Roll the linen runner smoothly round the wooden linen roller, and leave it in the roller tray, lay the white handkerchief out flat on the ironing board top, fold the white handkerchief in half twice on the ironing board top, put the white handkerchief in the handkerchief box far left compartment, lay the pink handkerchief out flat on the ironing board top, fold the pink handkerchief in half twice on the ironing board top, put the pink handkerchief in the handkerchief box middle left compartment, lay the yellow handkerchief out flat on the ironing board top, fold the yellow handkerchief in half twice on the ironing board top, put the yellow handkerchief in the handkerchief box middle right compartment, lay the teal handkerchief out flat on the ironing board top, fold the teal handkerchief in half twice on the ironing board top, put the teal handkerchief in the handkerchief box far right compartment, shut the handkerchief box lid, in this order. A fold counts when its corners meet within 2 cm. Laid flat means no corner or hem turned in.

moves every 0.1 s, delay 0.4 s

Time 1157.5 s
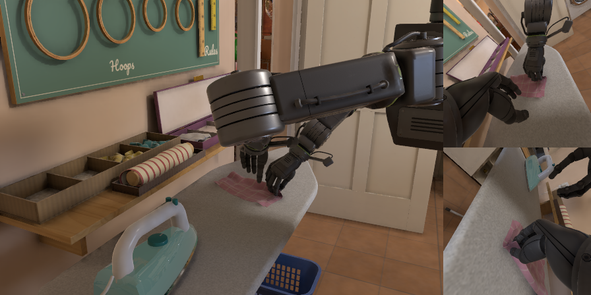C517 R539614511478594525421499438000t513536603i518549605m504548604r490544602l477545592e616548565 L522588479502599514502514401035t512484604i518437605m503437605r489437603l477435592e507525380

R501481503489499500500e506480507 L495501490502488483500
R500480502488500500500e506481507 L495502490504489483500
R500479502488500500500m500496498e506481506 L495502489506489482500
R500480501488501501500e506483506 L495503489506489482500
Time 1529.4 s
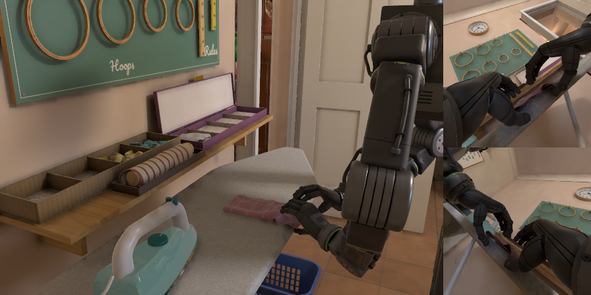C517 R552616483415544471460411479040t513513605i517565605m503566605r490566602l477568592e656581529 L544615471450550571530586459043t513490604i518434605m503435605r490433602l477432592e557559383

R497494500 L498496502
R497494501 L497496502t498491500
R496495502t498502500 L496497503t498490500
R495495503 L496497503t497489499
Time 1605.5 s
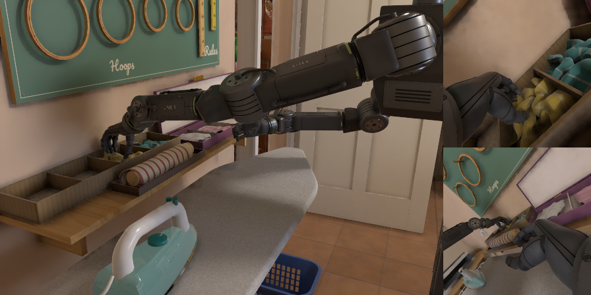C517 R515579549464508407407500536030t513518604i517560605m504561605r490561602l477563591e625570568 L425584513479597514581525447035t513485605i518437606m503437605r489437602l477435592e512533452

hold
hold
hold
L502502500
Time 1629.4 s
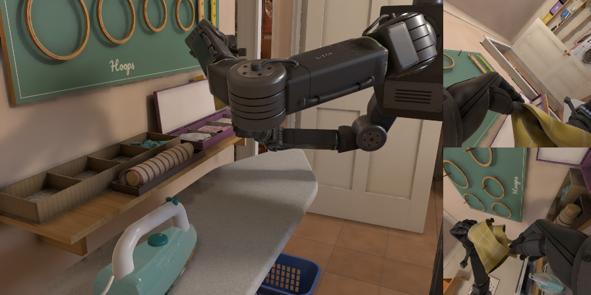C517 R512558521487446417401501515000t513539605i519543606m504541607r490538602l476540592e615579544 L506521514519575563480566428000t508467605i516461604m505457607r489461602l477460592e514524403

R507483506521503497500e508474548 L496505488497493498500
R506483504522502496500e505469549 L497505488497492498500
R505483502522503496500e502463551 L497506488496492498500
R504482501522504496500 L497507488496492497500
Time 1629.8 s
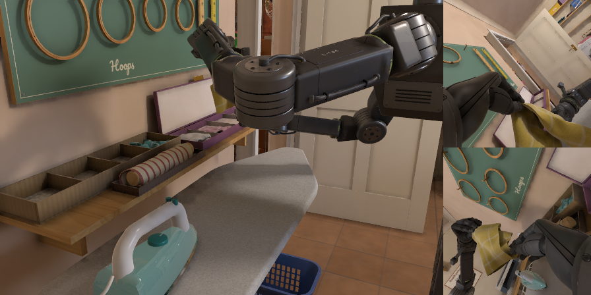C517 R514554524483466407402501517000t513539605i519543606m504541607r490538602l476540592e619575557 L504522510516577562488564424000t508467605i516461604m505457607r489461602l477460592e516522398

R504482499522505496500 L497509487496492496500
R505481499521506496500 L497510486496492496500
R507480498521506496500 L498511486496492496500
R507480498521506496500 L498512486496492496500
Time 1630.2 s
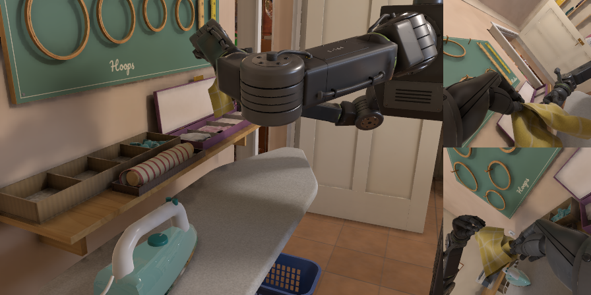C517 R516549526480489403402501520000t513539605i519543606m504541607r490538602l476540592e621567571 L503524506512578561496562422000t508467605i516461605m505457607r489461602l477460592e518520394

R508480498521506496500 L498514486496492496500
R507481499521507495500 L498515486495492495500
R506482499522507495500 L498514488495492495500
R505482498522507496500 L499514490495492495500
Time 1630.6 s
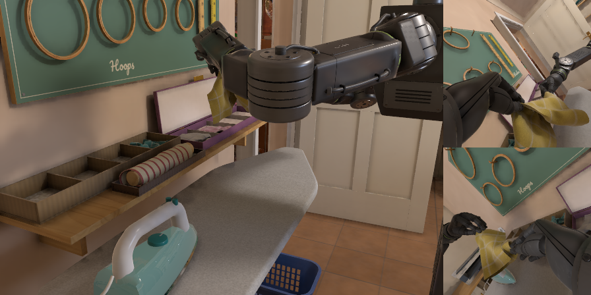C517 R517544525474512404403500526000t513539605i519543606m505542607r490538602l476540592e620552586 L501527502511580559505558419000t508467605i516460605m505457607r489461602l477460592e521518389

R505483497522507496500 L499512492496492496500
R505485496521507496500 L500512493496492496500
R504486496521507496500 L500511494497493496500
R503487495521507496500 L501510495497494496500
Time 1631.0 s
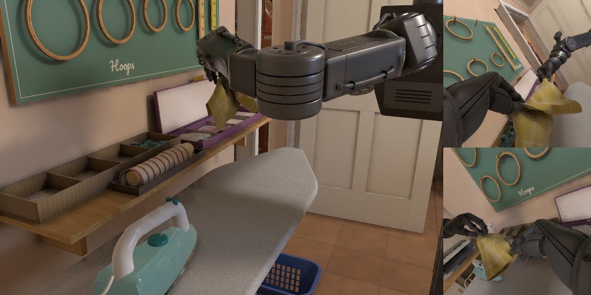C517 R519539525470534411405498532000t513539605i519543606m505542607r490538602l476540592e619543591 L500531498510582556515554417000t509467605i516460605m505457607r489461602l477460592e523516386

R503488496521507497500 L501510496498495496500
R503488495520507497500 L501509497498495496500i500512494
R503489495520508497500e473477497 L502509498498495496500
R503488495520508497500e471470498 L502508499498495495500
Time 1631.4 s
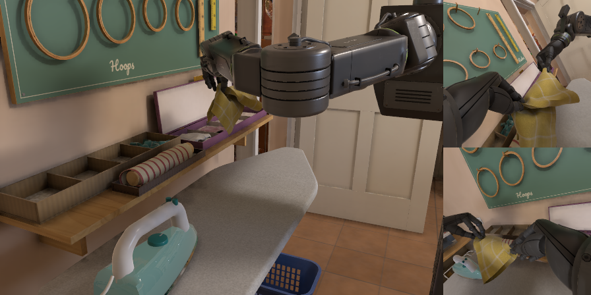C517 R519535524466555424408495538000t513539605i519543606m505542607r490538602l476540592e613539592 L500534496509584553524550417000t509467605i516460605m505457607r489461602l477460592e525515384

R502490495520507497500e471463498 L503507499499495495500
R502491494520507497500e471457498 L503507499499495495500
R501492494520507497500e472446497 L502507499499496496500
R502493494519507497500e476433497 L502507499498496496500e500497499
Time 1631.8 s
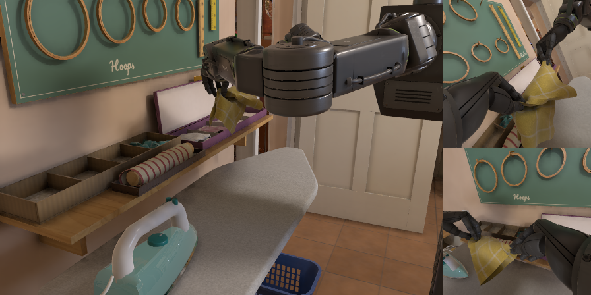C517 R520532524462572442411488544000t513539605i519543606m505542607r490538602l476540592e603532591 L500538495510585551532546417000t509467605i517460605m505456607r489461602l477460592e525514383

R502495496515505498500e484442497 L502505499
hold
hold
hold
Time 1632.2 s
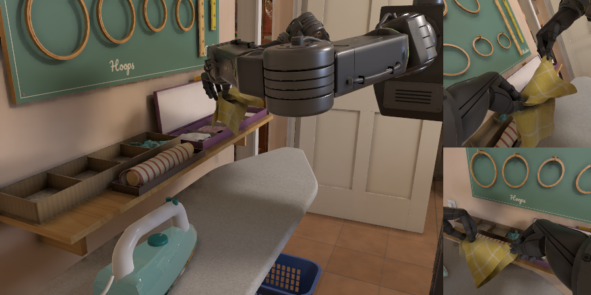C517 R520529523461582459413482547000t513539605i519543606m505542607r490538602l476540592e597522590 L500539495512585551538544418000t509467605i517460605m505456607r489461602l477460592e526515383

hold
R501501500
hold
hold
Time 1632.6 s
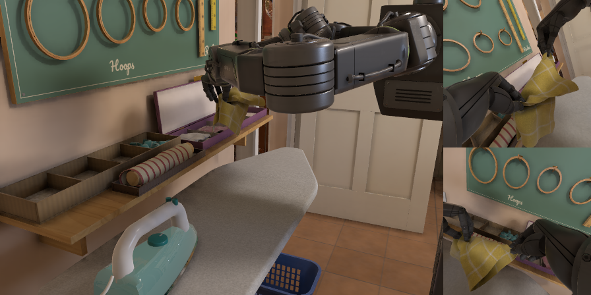C517 R520528522461587471415478548000t513539605i519543606m505542607r490538602l476540592e593508590 L500540494513585550541542419000t509467605i517460605m505456607r489461602l477460592e525514383

hold
R502501500501501501500e499496500 Lt506477491i499512495m499509495
R502501500501502503500e500493500 Lt505484494i500507497m499506496r500498500l500498500
R502501500502503504500e500490501 L502500499t504499499i500495500m499497498r499490501l499491500
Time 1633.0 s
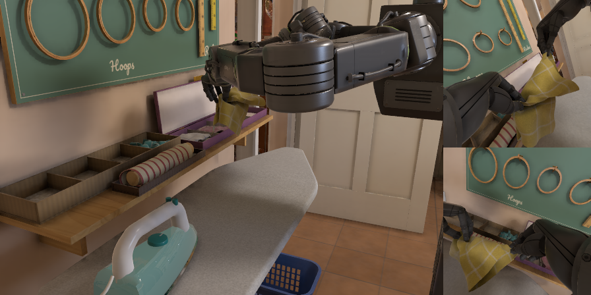C517 R520528522461588472415478548000t513539605i519543606m505542607r490538602l476540592e593508590 L500541495513586550541542419000t509467605i517460605m505456607r489461602l477460592e525514383

R502501500502503505500e500489500 Li500496500m499500498r500495500l499494500
R501500501502503506500e500487499 L502499498t504504500i499489501m499494499r501493499l500492500
R501501500502503506500e499487499 L502500498500499500500t504500500i500492500m500498500r501499499l501498500
R500500501502503506500e499486498 Lt503506500i500488498m500494500r500493500l500494500
